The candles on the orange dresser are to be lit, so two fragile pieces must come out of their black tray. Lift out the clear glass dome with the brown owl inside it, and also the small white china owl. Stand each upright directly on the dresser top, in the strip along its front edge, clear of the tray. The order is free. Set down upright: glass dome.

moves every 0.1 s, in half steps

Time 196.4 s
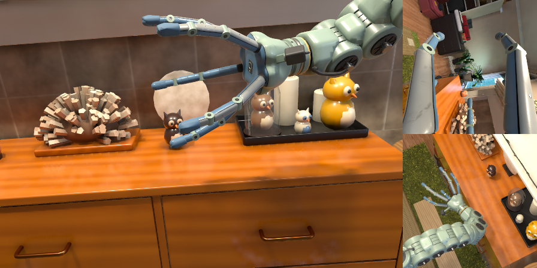C521 R486524363405507470470461587182t500400692i595469692m559581692r441581692l405469692e576477360

hold
R504500504496504500500t500506500i494502500m497495500r503495500l506502500
R509500514492510498500t500512500i489504500m493491500r507491500l511504500
R517500523486518497500t500511500i489503500m493491500r507491500l511503500
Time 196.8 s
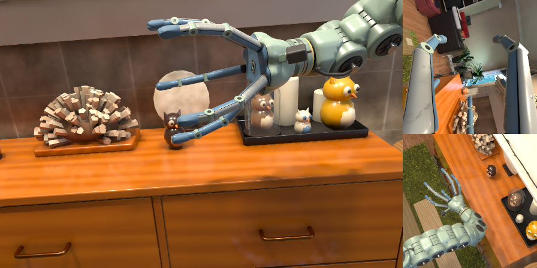C521 R487524365404506474474466590168t500410692i586472692m553573692r447573692l414472692e577477360

R524500533480524497500t500508500i496501500m495493500r505493500l504501500
R526500539478530497500t500505500i496501500l504501500
R526500539478530495500t500499501i492503501m496494501r504494501l508503501
R524498539476530495500t500515503i468510502m482475502r518475502l532510502
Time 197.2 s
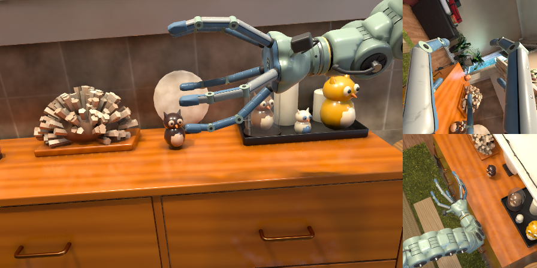C521 R493524375400507495494482598152t500415693i577475693m547565693r453565693l423475693e583474358

R524498537476530497500t500500499i500500499m500500499r500500499l500500499
R524500539476530497500t500509499i493502500m495494500r505494500l507502500
R524500539476528495500t500493498i516495498m510514498r490514498l484495498
R524500541476528495500
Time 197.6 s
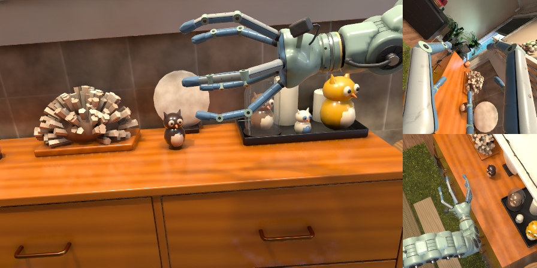C521 R498524384402510515515500599144t500420692i573476693m546563693r454563693l427476693e586470354

R522500539476530495500
R524500541478532495500
R524496541478530497500
R524500539476530495500
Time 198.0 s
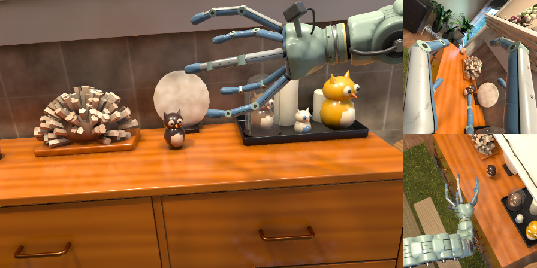C521 R504525394408517535538516591155t500416692i579474692m549568692r451568692l421474692e588464351

R524498541476530495500
R522496541476530495500
R520494541476530495500
R522498543476530495500
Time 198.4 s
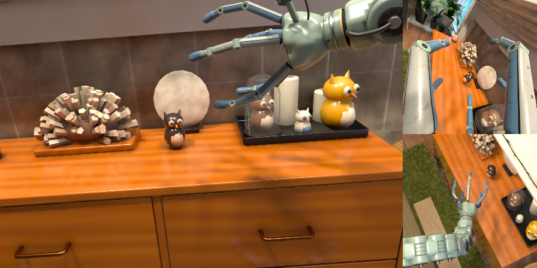C521 R509525404418527550557530577155t500416692i579474692m549568692r451568692l421474692e588457347

R520496543476530495500
R520496541476532495500
R520498539476532495500
R520498539476532493500
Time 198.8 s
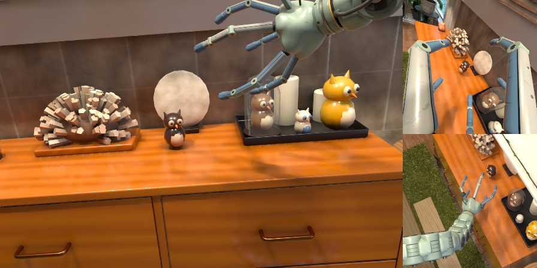C521 R513525412429537560571539558155t500416692i579474692m549568692r451568692l421474692e586451344

R520494541476532493500
R520494541476532495500
R520496543476532495500
R520496545476532495500
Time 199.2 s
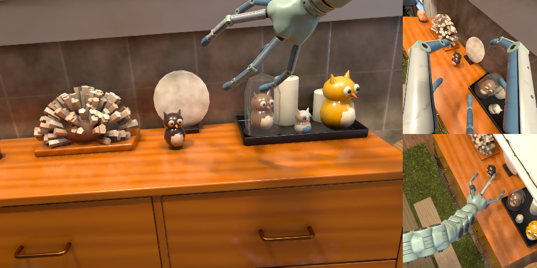C521 R519525422445550567582546533155t500416692i579474692m549568692r451568692l421474692e580444342

R518496545476532493500
R518494543480528493500
R514494533484522495500
R512492531488518497500
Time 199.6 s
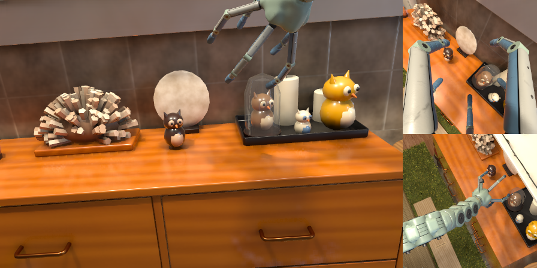C521 R523525429459562567588547510155t500416692i579474692m549568692r451568692l421474692e570438344

R512494529490516497500
R509496526492514496500
R507496522492514498500
R507496522490514499500
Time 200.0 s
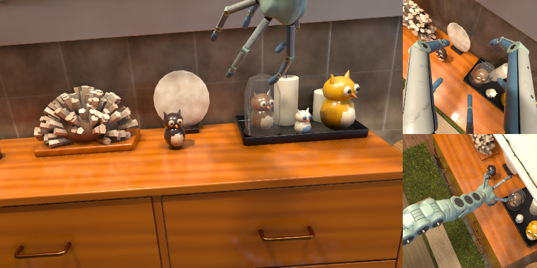C521 R526525434467568566589545498155t500416692i579474692m549568692r451568692l421474692e560435346

R507500520490514499500
R507504516490512501500
R505500518490512503500
R507502520488514501500
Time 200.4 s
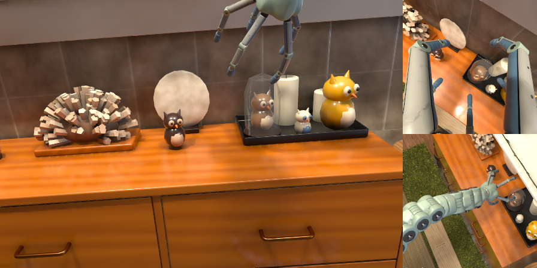C521 R527525438474573563589543486155t500416692i579474692m549568692r451568692l421474692e555436346

R509500526488516499500
R511502527488518499500
R512506529486520501500
R514510533482524501500
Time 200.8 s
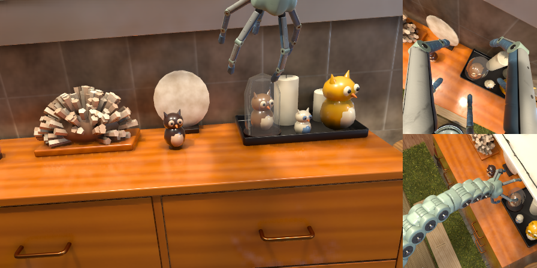C521 R530527443484581557586539468155t500416692i579474692m549568692r451568692l421474692e555440351

R522520543484522499500
R529536549494512498500
R526546543
R518540531
